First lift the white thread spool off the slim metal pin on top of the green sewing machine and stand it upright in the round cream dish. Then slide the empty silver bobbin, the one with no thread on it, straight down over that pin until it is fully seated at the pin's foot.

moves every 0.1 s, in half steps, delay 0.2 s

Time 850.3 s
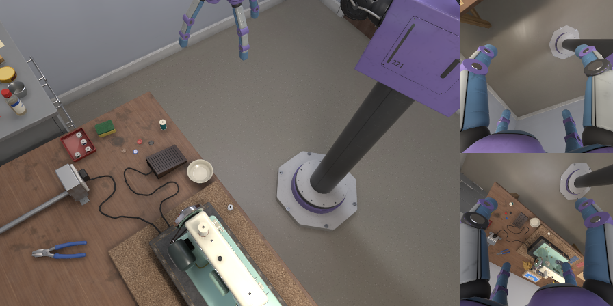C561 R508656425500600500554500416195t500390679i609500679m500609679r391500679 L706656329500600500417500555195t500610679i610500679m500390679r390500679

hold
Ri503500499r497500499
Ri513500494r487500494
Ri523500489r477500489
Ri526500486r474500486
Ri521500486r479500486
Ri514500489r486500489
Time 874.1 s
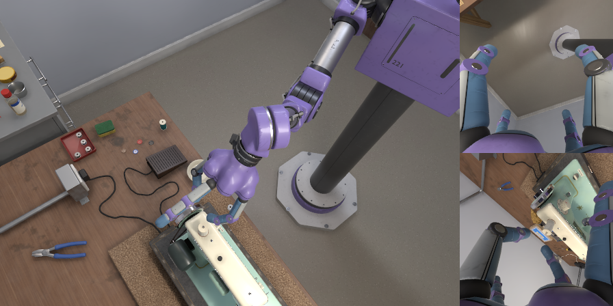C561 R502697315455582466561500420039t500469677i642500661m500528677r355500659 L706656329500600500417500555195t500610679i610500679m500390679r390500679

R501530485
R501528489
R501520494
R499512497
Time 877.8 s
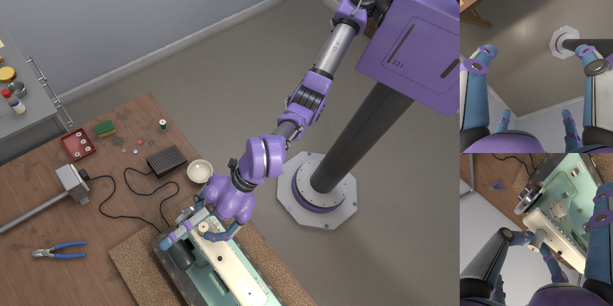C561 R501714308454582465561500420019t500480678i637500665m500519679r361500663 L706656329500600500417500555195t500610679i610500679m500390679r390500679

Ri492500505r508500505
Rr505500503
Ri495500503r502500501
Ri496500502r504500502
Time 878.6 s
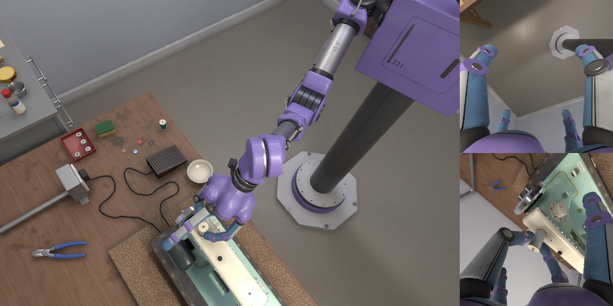C561 R501714308454582465561500420019t500480678i621500675m500519679r376500674 L706656329500600500417500555195t500610679i610500679m500390679r390500679

Ri497500501r504500502
Ri497500501r503500501
hold
Rr503500501
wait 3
R500496500
R498494499
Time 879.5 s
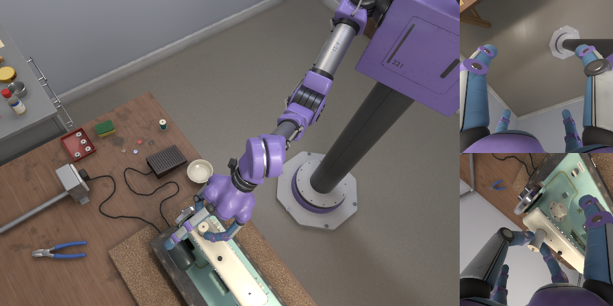C561 R501714308454582465561500420019t500480678i616500677m500519679r383500677 L706656329500600500417500555195t500610679i610500679m500390679r390500679

R498492499
R499492502
R501490503
R499488502
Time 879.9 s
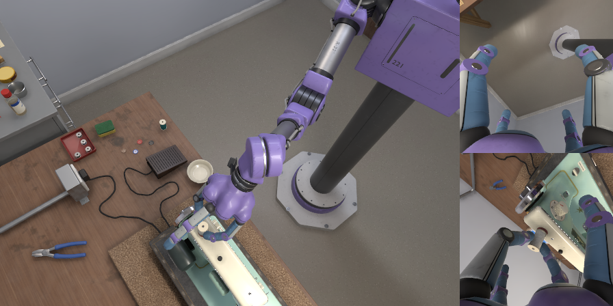C561 R501713308454582465561500420019t500480678i616500677m500519679r383500677 L706656329500600500417500555195t500610679i610500679m500390679r390500679

R500486500
R500482500
R502480501
R500480500
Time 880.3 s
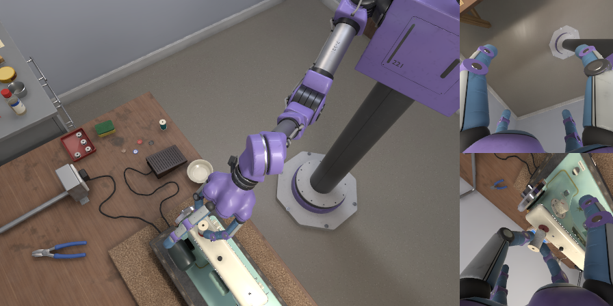C561 R501710308454582465561500420019t500481678i616500677m500519679r383500677 L706656329500600500417500555195t500610679i610500679m500390679r390500679

R500482500
R500482500
R503482499
R503482499
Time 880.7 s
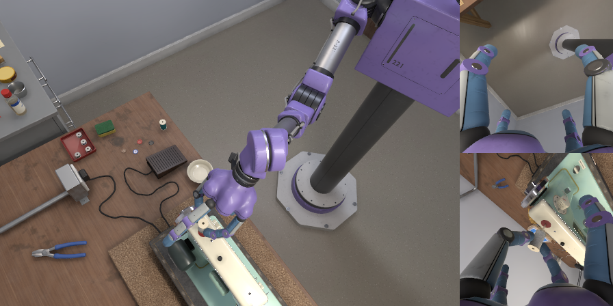C561 R501706308454582465561500420019t500481678i616500677m500519679r383500677 L706656329500600500417500555195t500610679i610500679m500390679r390500679

R502482501
R500482500
R500484500
R500488500
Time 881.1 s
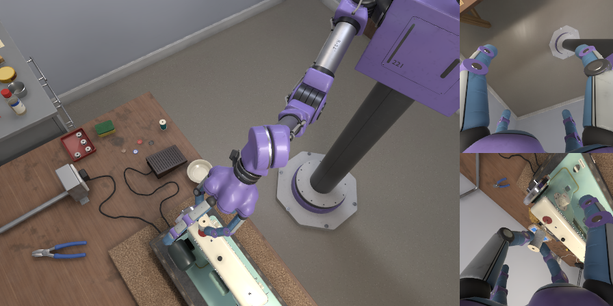C561 R502703308454582465561500420019t500481678i616500677m500519679r383500677 L706656329500600500417500555195t500610679i610500679m500390679r390500679

R497488501
R497488501
R498490499
hold
